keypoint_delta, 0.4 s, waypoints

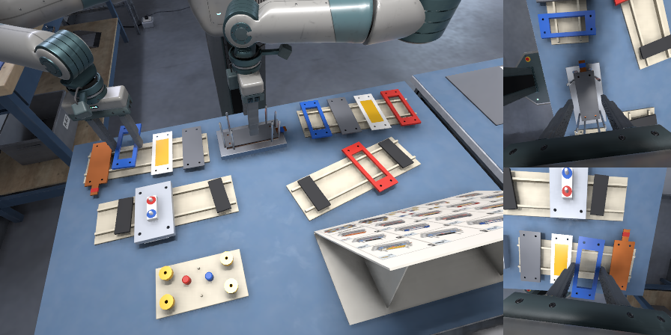R -364 531 456, 0 100 0, -99 0 -13, 57. L -30 517 512, 0 100 -1, 22 -1 -98, 68. Base. Camera 603, -4 82 57, 100 5 0

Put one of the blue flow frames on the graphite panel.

R583445514491500475512501525 L541452446471500509531499493 B500500500
